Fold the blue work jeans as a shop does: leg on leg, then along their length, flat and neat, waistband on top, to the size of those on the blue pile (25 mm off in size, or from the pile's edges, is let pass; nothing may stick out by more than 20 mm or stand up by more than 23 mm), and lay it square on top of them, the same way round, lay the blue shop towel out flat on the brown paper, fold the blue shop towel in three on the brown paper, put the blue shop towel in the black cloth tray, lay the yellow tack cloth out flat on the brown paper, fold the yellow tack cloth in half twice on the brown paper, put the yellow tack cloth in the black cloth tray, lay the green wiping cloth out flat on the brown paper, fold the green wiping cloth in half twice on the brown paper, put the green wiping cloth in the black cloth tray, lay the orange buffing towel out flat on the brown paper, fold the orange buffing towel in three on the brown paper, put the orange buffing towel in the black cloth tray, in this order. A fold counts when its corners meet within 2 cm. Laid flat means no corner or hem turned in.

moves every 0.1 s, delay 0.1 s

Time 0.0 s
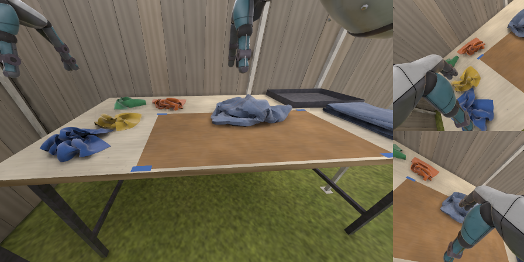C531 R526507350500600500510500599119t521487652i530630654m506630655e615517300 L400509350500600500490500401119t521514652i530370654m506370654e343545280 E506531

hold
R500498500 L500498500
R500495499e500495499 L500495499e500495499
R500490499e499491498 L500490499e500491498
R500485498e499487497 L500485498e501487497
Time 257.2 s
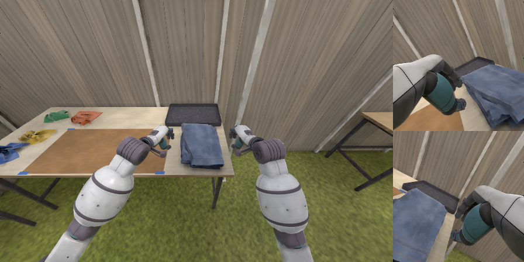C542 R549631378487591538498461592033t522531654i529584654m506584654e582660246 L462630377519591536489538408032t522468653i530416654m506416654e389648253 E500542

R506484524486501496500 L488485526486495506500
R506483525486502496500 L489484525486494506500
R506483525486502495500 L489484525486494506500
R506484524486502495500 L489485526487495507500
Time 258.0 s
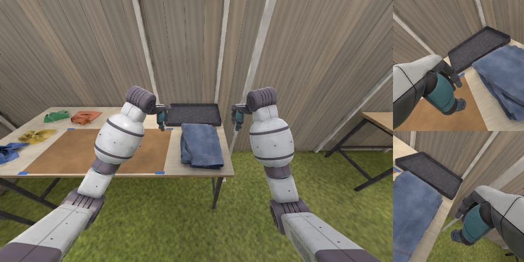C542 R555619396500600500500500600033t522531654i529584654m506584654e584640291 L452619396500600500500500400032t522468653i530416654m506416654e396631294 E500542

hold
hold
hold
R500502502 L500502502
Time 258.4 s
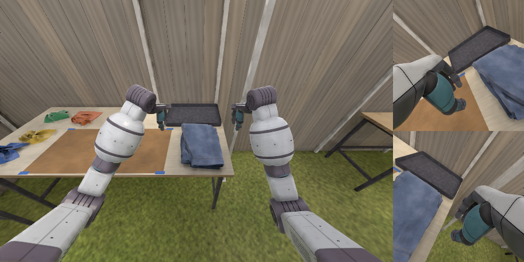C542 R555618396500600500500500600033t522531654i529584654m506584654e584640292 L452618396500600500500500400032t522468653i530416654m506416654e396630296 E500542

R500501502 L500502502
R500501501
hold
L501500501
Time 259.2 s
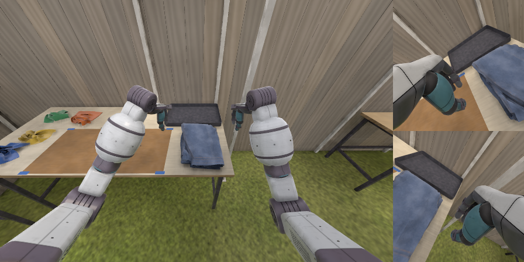C542 R555619397500600500500500600033t522531654i529584654m506584654e584640291 L452619397500600500500500400032t522468653i530416654m506416654e396631295 E500542

Lt562451476i505435487m499436500
Lt552433456i506427472m500418484
Lt512427445i506442466m501423467
Lt492449459i503470477
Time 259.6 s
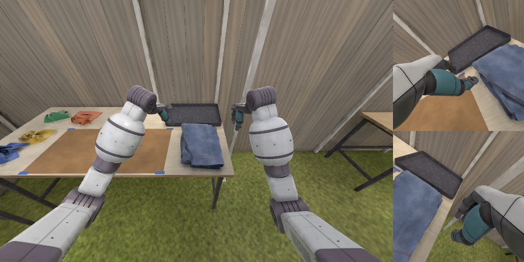C542 R555619397500600500500500600033t522531654i529584654m506584654e584640291 L452619397500600500500500400049t584425633i534354645m505357656e396631295 E500542

Lt484471476i502488488
Lt491491493m501493493
L500501501t494496498i500498498
L506512508503500500500
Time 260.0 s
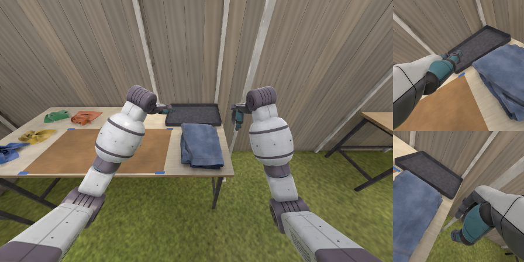C542 R555619397500600500500500600033t522531654i529584654m506584654e584640291 L452619397500600500500500400035t575373591i538324621m506312627e396631295 E500542

L515526516506500500500t498500501
L519535520508500500500
L519537521509500500500t500500501
L519537521510500500500t501500500
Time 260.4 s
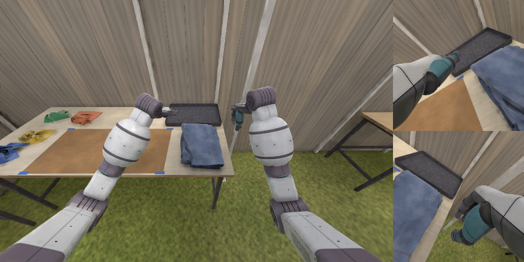C542 R555619396500600500500500600033t522531654i529584654m506584654e584640291 L457628403500600507500507400036t572372592i537322620m507310625e399635292 E500542

L519538521510500500500e511514487
L519538521510500500500
L520538522510500500500
L521538522509500499500
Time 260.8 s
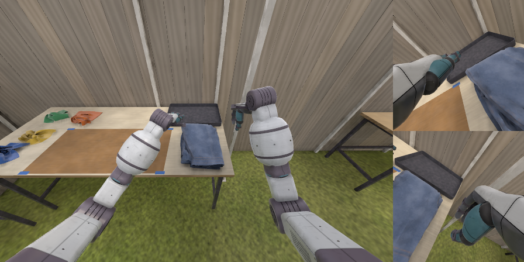C542 R555619397500600500500500600033t522531654i529584654m506584654e584640292 L465644413500598520500520402036t573372592i537323620m507310626e405640288 E500542

L520538521509500500500
L519538521510500500500
L518538521510500500500
L513534516507500500500e515506496
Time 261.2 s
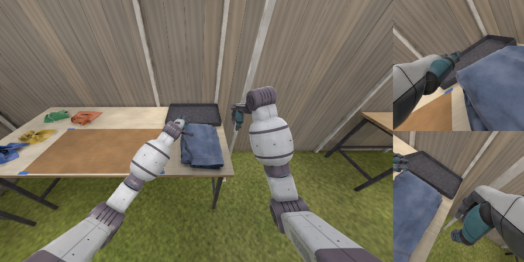C542 R555619397500600500500500600033t522531654i529584654m506584654e584640291 L474660423500595532500532405036t573372592i537323620m507310626e414645285 E500542

L507530509
L502526506
L501525504
L500519502
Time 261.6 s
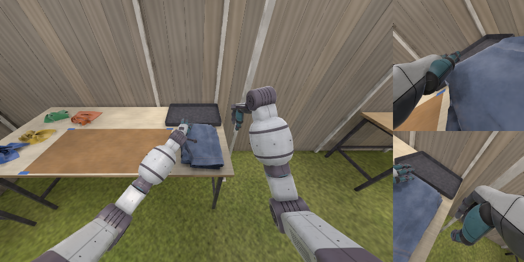C542 R555619397500600500500500600033t522531654i529584654m506584654e584640292 L477673428500593537500537407036t573372592i537323620m507310626e419647285 E500542

L500515501
L500514500
L500513500
L500512500
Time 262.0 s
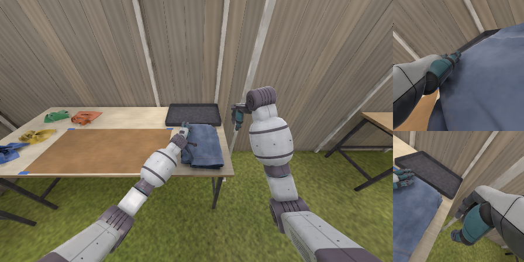C542 R555619397500600500500500600033t522531654i529584654m506584654e584640292 L478681429500593537500537407036t573372592i537323620m507310626e421648283 E500542

L500513500
L500510500
hold
R500500500 Li501502502
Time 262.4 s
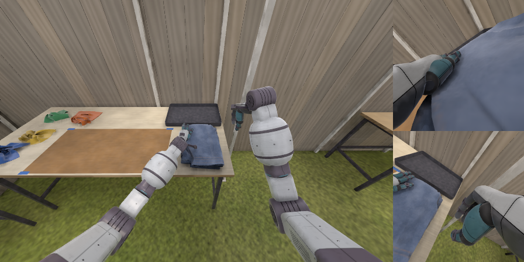C542 R555619397500600500500500600033t522531654i529584654m506584654e584640292 L478685429500593538501538407036t573372592i537321618m507310625e423649283 E500542

Li501503502
hold
L500505500t499499500i500503503
L500508500i500503503
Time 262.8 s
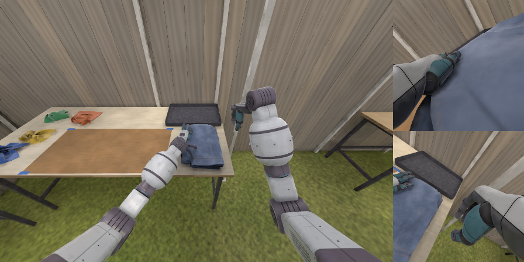C542 R555619397500600500500500600033t522531654i529584654m506584654e584640292 L478685429500592538501538408036t573372592i538322618m507310625e423649282 E500542

L500507500
Li500503503m499501500
hold
Li500502504
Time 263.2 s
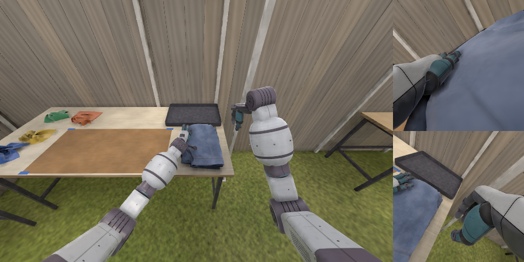C542 R555619397500600500500500600033t522531654i529584654m506584654e584640292 L478687429500592539501539408035t572371591i538323618m507310625e423650282 E500542

hold
Lt500501501m500500501
hold
L499502500m500500501
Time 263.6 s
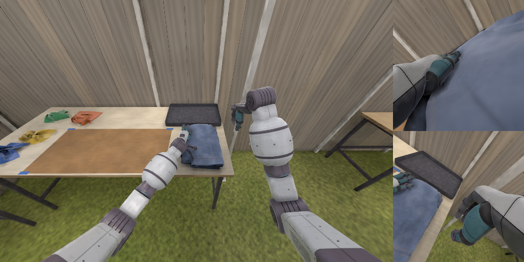C542 R555619397500600500500500600033t522531654i529584654m506584654e584640292 L478687429500592539501539408035t572371591i538322619m506311625e423650282 E500542

L499495499t501501501i500503503
L499486499
L500480499i499503502e492495506
L499477497
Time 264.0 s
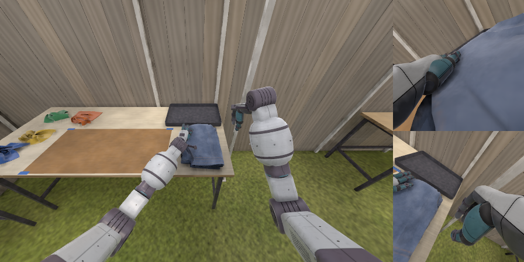C542 R555619397500600500500500600033t522531654i529584654m506584654e584640291 L477684428500593538500538407035t572372592i538324621m506310626e422649282 E500542

L496477489t500499500i500499498
L494476481i500497497
L493476475
L491476472t500500499
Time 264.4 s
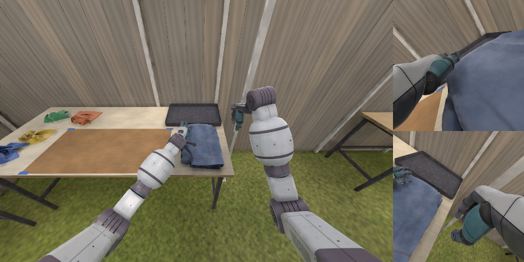C542 R555619397500600500500500600033t522531654i529584654m506584654e584640291 L476674424500593538501538407035t573372592i537325621m506310626e417649280 E500542

L491476470
L491478472t499500500
L495487483
L498496495
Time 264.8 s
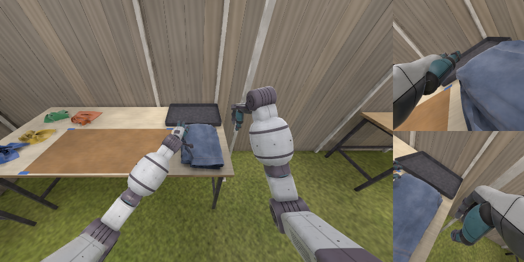C542 R555619397500600500500500600033t522531654i529584654m506584654e584640292 L472663412500592538500538408035t573372591i537323619m506310626e410651273 E500542

Le496498503
hold
hold
hold
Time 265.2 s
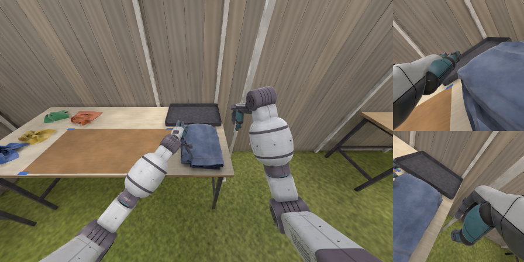C542 R555619396500600500500500600033t522531654i529584654m506584654e584640291 L472662410500593537500537407035t572372592i537323619m506310626e408650272 E500542

hold
L500500499
L500499499
L500499499
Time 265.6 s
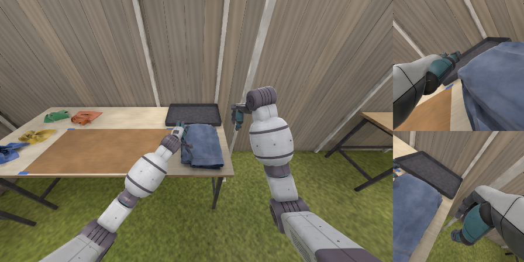C542 R555619396500600500500500600033t522531654i529584654m506584654e584640291 L472662410500593537500537407035t572372592i537323619m506310626e408650272 E500542

hold
hold
L513508513
L526516527
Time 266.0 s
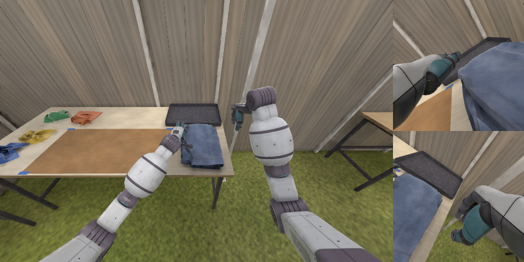C542 R555619396500600500500500600033t522531654i529584654m506584654e584640292 L472662410500593537500537407035t572372592i537323619m506310626e408650272 E500542

L531520532
L531520532
L531519530e523490527
L527519528e515485529
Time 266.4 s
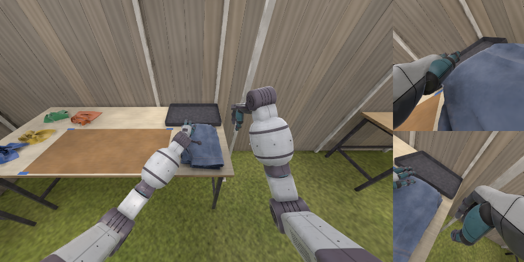C542 R555619396500600500500500600033t522531654i529584654m506584654e584640291 L486671423500593537501537407035t572372592i537323619m506310626e421649282 E500542

L515526518
L506534505
L500532499
L499521499
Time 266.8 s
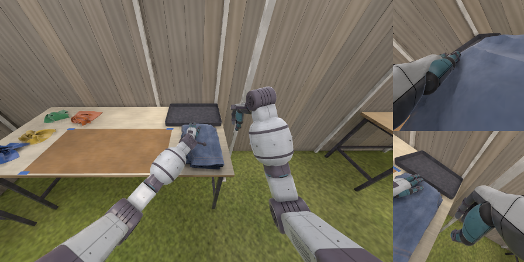C542 R555619397500600500500500600033t522531654i529584654m506584654e584640291 L491683430500593537500537407035t572372592i537323619m506310626e428646289 E500542

L499512500e499500499
L500505499
L499490500
L500479500
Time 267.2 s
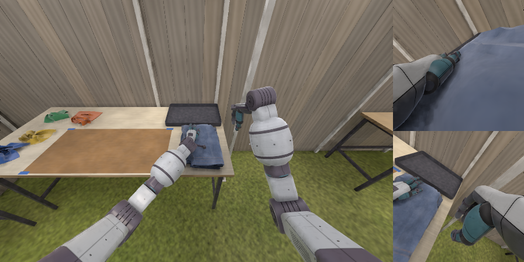C542 R555619397500600500500500600033t522531654i529584654m506584654e584640292 L491686430500593538500538407036t572372592i537322618m506310626e428647288 E500542

L500472501i501501501
L502473500
L513484500
L525495501i500499500
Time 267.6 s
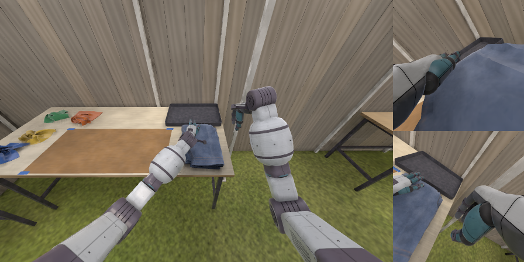C542 R555619397500600500500500600033t522531654i529584654m506584654e584640292 L492675430500593538501538407035t572372592i538323620m506310626e427646290 E500542

L531500502e521498508
L529502502
L519516501i500500499
L506531500i500499498
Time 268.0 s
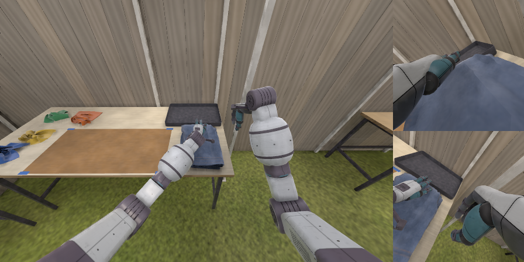C542 R555619397500600500500500600033t522531654i529584654m506584654e584640291 L504675431500593537500537407036t572372592i538322619m506310626e435645292 E500542

L499530500i500499499
L498520500i499500500
L500510500i499502502
L500504499
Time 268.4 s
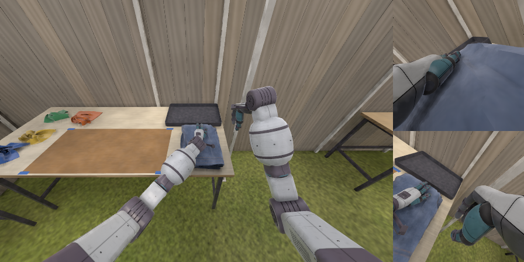C542 R555619397500600500500500600033t522531654i529584654m506584654e584640292 L505686431500593538500538407036t572372592i538321617m506310625e439647291 E500542

L500491500i500503503e495498503
L500479500
L499472501i500502502
L502473500i500499500
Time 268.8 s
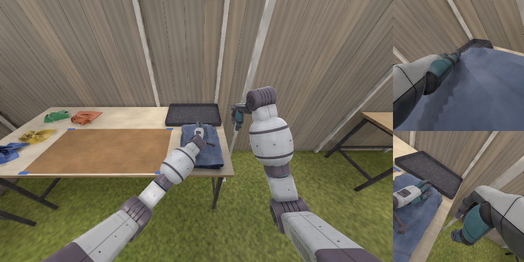C542 R555619396500600500500500600033t522531654i529584654m506584654e584640291 L505680430500593538500538407035t572372592i538324620m506310626e437646291 E500542

L513484500
L524495501
L530500502i500500499e520496508
L529502502i500498498
